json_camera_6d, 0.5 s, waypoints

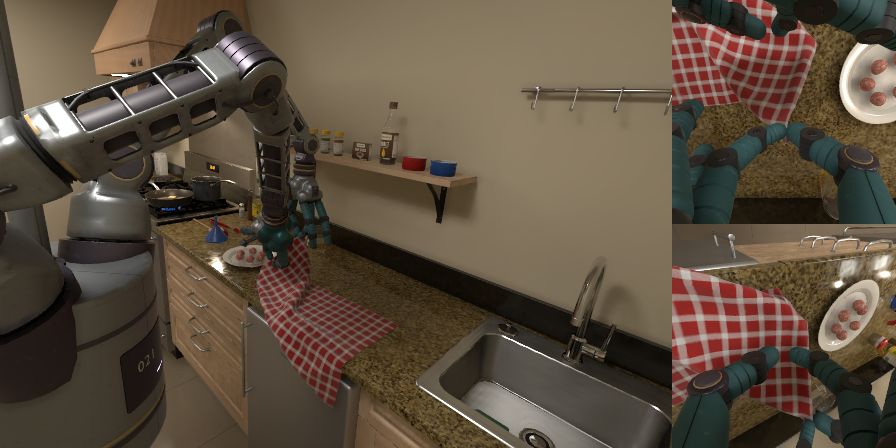R -235 130 1308, -16 63 76, -59 -68 44, 13, tips 0 -22 232, 37 163 208, 0 19 234, -37 164 207. L -145 32 1410, -9 95 28, -70 -26 66, 0, tips 0 18 231, 37 -125 232, 0 -8 234, -37 -124 232. Camera 669, 7 -95 -31
{"right": {"position": [-0.235, 0.130, 1.308], "rotation": [-0.794, 0.374, -0.479, -0.587, -0.677, 0.444], "gripper": 0.013, "thumb": [0.000, -0.022, 0.232], "index": [0.037, 0.163, 0.208], "middle": [0.000, 0.019, 0.234], "ring": [-0.037, 0.164, 0.207]}, "left": {"position": [-0.145, 0.032, 1.410], "rotation": [-0.705, 0.137, -0.696, -0.703, -0.264, 0.660], "gripper": 0.000, "thumb": [0.000, 0.018, 0.231], "index": [0.037, -0.125, 0.232], "middle": [0.000, -0.008, 0.234], "ring": [-0.037, -0.124, 0.232]}}

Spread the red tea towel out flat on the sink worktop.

{"right": {"position": [-0.217, 0.116, 1.260], "rotation": [-0.775, 0.366, -0.516, -0.615, -0.624, 0.481], "gripper": 0.034, "thumb": [0.000, -0.033, 0.232], "index": [0.037, 0.165, 0.206], "middle": [0.000, 0.029, 0.235], "ring": [-0.037, 0.164, 0.207]}, "left": {"position": [-0.145, 0.033, 1.411], "rotation": [-0.704, 0.137, -0.697, -0.704, -0.264, 0.660], "gripper": 0.000, "thumb": [0.000, 0.010, 0.227], "index": [0.037, -0.125, 0.231], "middle": [0.000, 0.007, 0.227], "ring": [-0.037, -0.125, 0.231]}}
